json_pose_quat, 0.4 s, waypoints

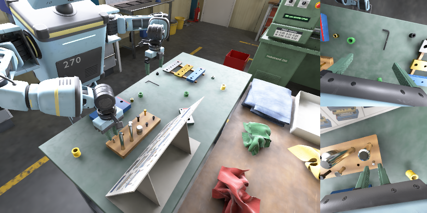R 517 -159 75, 0 0 -100, 6 -100 0, 24. L 372 289 152, 0 0 -100, 0 100 0, 110. Base. Camera 944 -408 660, -44 60 -67, 78 62 4
{"right": {"position": [0.517, -0.159, 0.075], "rotation": [0.000, 1.000, 0.028, 0.000], "gripper": 0.024}, "left": {"position": [0.372, 0.289, 0.152], "rotation": [0.000, 0.002, -1.000, 0.000], "gripper": 0.110}, "base": [0.000, 0.000, 0.000]}

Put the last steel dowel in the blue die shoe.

{"right": {"position": [0.517, -0.161, 0.044], "rotation": [0.000, 1.000, 0.027, 0.001]}}
